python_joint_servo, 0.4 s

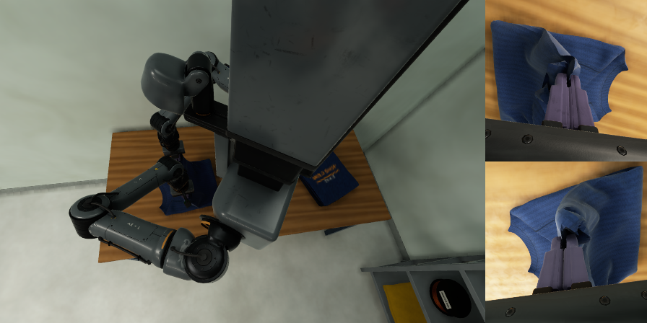R joints 86 27 -114 101 -65 -8 35, 433 -128 211, 0 0 -100, -79 -62 0, 5. L joints 85 9 -118 113 -65 -15 140, 300 26 202, 0 0 -100, 79 62 0, 3. Torso joints 611. Base. Camera -8 260 1271, 11 -43 -89, -91 -40 8
right.servo_j([1.506, 0.464, -1.996, 1.756, -1.132, -0.137, 0.609])
right.gripper.move(0.005)
left.servo_j([1.489, 0.155, -2.064, 1.978, -1.127, -0.264, 2.446])
left.gripper.move(0.003)
torso.move(0.611)
base.move(0.000, 0.000, 0.000)

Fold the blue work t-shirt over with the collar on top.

right.servo_j([1.449, 0.391, -2.006, 1.617, -1.090, -0.135, 0.553])
right.gripper.move(0.006)
left.servo_j([1.446, 0.190, -2.106, 1.901, -1.070, -0.287, 2.335])
left.gripper.move(0.000)
